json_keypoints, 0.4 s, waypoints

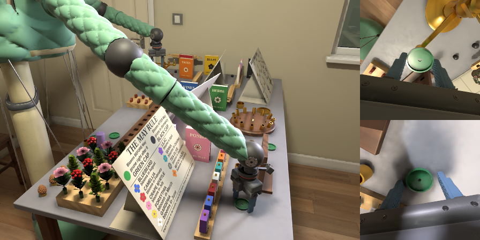R 594 -957 16, 0 1 -100, 8 -100 -1, 71. L 691 213 179, 0 0 -100, 98 -18 0, 54. Base. Camera 81 -1552 750, 36 81 -47, 92 -40 0
{"right": {"points": [594.3, -957.7, 136.2, 590.3, -911.6, 16.6, 597.8, -1002.2, 15.9]}, "left": {"points": [691.4, 212.6, 299.0, 727.6, 206.3, 179.0, 655.0, 219.5, 179.1]}, "base": [0.0, 0.0, 0.000]}

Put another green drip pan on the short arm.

{"right": {"points": [594.1, -957.5, 133.6, 590.2, -911.7, 13.8, 597.8, -1002.2, 13.4]}, "left": {"points": [691.2, 216.1, 290.1, 723.2, 210.8, 170.1, 659.3, 222.4, 170.1]}, "base": [0.0, 0.1, 0.000]}
